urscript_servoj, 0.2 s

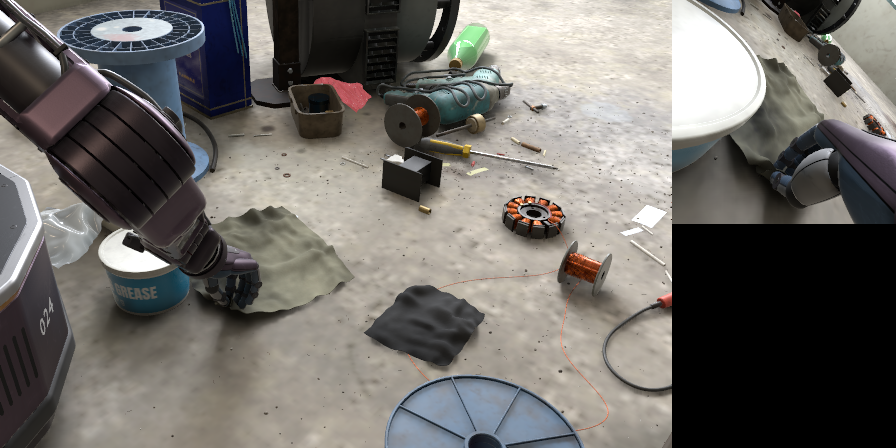R joints -59 45 10 105 -10 -30 83, 172 -433 25, 0 0 -100, 82 -58 0, 0, tips 15 39 101, 18 51 106, 3 50 105, -11 45 102, -23 46 91. Torso joints 16. Camera -585 -496 636, 84 -10 -54, -11 -99 2
servoj([-1.0230, 0.7938, 0.1659, 1.8340, -0.1818, -0.5211, 1.4573])
rq_move(255)
set_thumb([0.015, 0.039, 0.101])
set_index([0.018, 0.051, 0.106])
set_middle([0.003, 0.050, 0.105])
set_ring([-0.011, 0.045, 0.102])
set_little([-0.023, 0.046, 0.091])
set_torso([0.016])

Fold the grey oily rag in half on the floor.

servoj([-1.0764, 0.8110, 0.2509, 1.9368, -0.0905, -0.6679, 1.5001])
set_thumb([0.015, 0.052, 0.095])
set_index([0.017, 0.037, 0.101])
set_middle([0.003, 0.044, 0.103])
set_ring([-0.010, 0.045, 0.102])
